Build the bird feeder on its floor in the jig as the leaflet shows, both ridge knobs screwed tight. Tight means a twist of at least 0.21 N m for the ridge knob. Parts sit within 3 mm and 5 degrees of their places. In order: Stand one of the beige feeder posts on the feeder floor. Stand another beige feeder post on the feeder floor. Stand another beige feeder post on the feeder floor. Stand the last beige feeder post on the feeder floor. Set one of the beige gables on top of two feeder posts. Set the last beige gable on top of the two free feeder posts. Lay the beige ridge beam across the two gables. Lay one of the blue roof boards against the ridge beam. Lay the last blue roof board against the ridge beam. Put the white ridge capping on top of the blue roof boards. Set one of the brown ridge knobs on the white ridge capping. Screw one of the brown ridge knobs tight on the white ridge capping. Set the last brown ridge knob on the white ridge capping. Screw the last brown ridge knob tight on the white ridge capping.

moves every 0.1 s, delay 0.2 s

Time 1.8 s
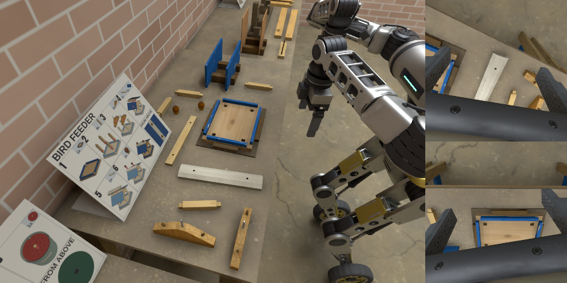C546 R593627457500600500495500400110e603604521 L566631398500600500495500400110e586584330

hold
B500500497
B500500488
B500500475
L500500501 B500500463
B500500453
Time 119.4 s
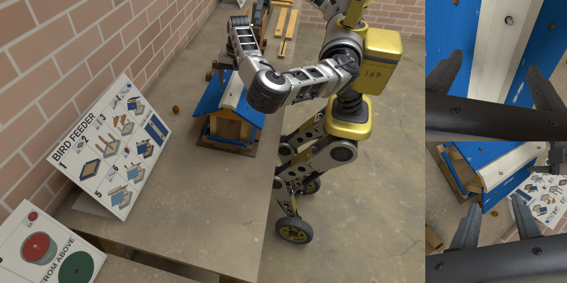C546 R542608517474571435474430434040e604602597 L518639455499600501404499527082e531594384

hold
hold
hold
Le502494500
Le506485499
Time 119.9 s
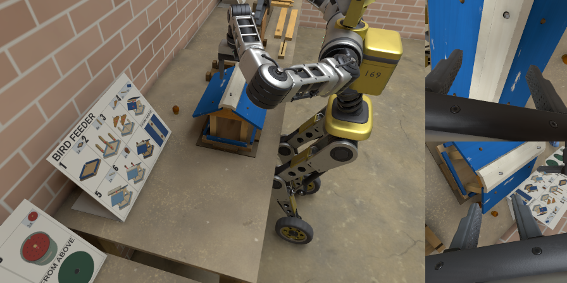C546 R542608517474571435474430434040e604602597 L518633455499600501404499527082e531591384

Le508480499
Le508480500
Le509480501
Le510479502
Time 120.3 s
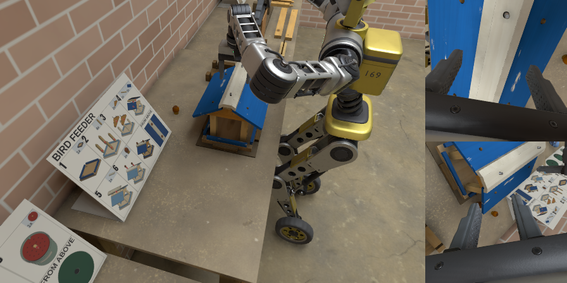C546 R542608517474571435474430434040e604602597 L518633455499600500404499528082e533586384

Le510479503
Le510479504
Le511478505
Le512478506
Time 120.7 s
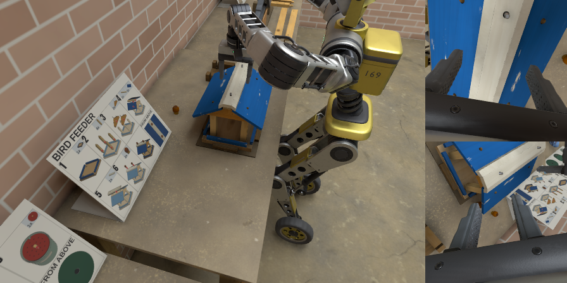C546 R542608517474571435474430434040e604602597 L518633455499600500404499528082e537577385

Le509484505
hold
hold
L495493505500501499478e495502504
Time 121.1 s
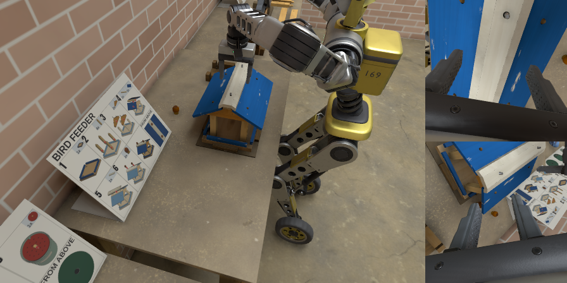C546 R542608517474571435474430434040e604602597 L518633455499600500404499527082e542568387

L489486511500503499500e490503510
L482488519501508499500
L475494525502514498500
L470500531502518497500
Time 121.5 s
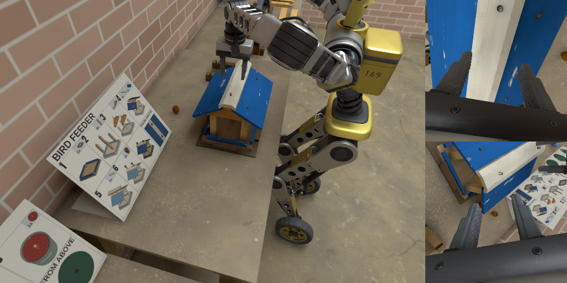C546 R542608517474571435474430434040e604601597 L515630457500600501404500529060e540568389

L467506534502521497500
L466512535503524496500
L467518534503525496500
L470524531503526497500
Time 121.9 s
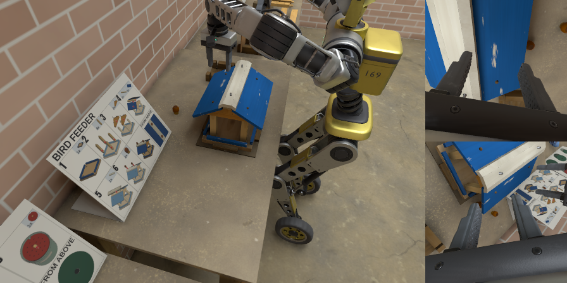C546 R542608517474571435474430434040e604601597 L503629470505600502415503553060e531570403

L473529529504527497500
L477535526504527496500
L480540523503526496500
L484545518503525497500
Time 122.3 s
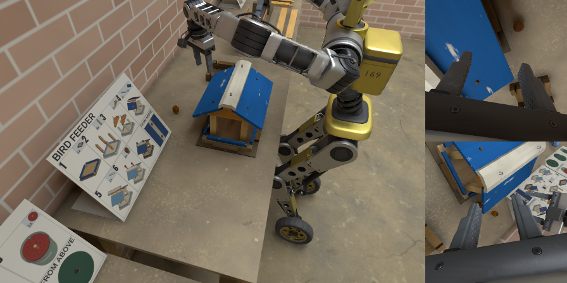C546 R542608517474571435474430434040e604601597 L490639484513599504443505582060e522580422

L489547513503525497500
L493548508503523497500
L497548505503520498500
L500545503502515498500
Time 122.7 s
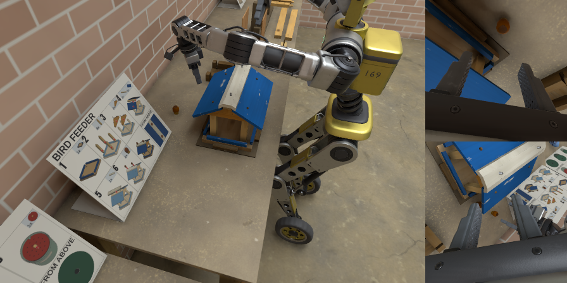C546 R542608517474571435474430434040e604601597 L483658492521598501479503598060e518596437

L502539501501510499500
L503533501501505500500
L504527500
L503515500
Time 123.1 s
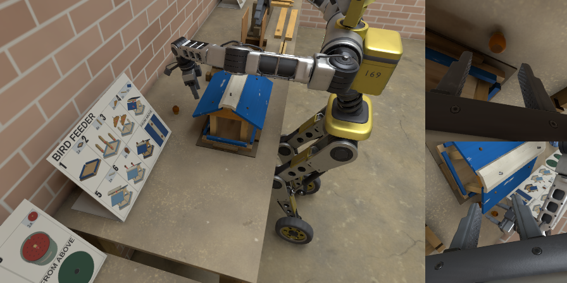C546 R542608517474571435474430434040e604601597 L482676494525597499501501600060e518609444

hold
L500500500
hold
L500501500
